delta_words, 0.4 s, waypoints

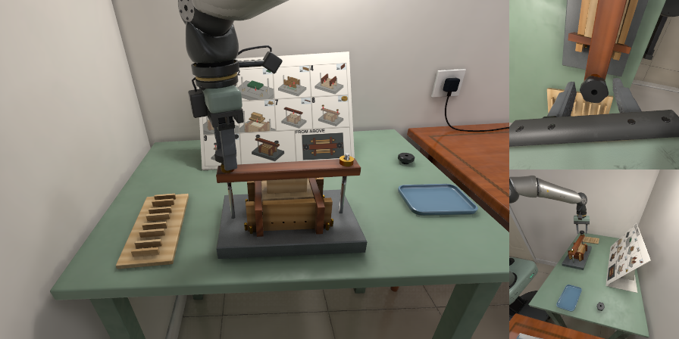R -62 223 445, 0 100 0, 29 0 -96, 54. Base. Camera 1156, -3 50 87, 100 6 0

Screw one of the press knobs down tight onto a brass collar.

R left 1 near 1 ccw 28
